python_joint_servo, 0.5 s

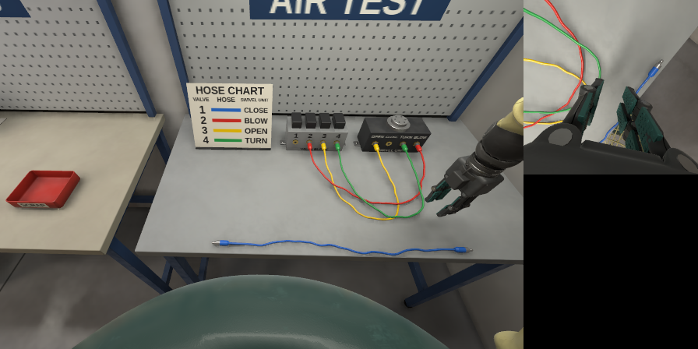R joints 151 14 -29 130 10 -19 34, 489 -481 975, 0 1 -100, -97 -26 0, 35. Torso joints 680. Base. Camera 127 1 1524, 63 1 -77, 2 -100 0
arm.servo_j([2.635, 0.245, -0.505, 2.262, 0.171, -0.331, 0.592])
arm.gripper.move(0.035)
torso.move(0.680)
base.move(0.000, 0.000, 0.000)

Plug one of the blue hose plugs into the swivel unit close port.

arm.servo_j([2.630, 0.368, -0.662, 2.293, 0.215, -0.239, 0.616])
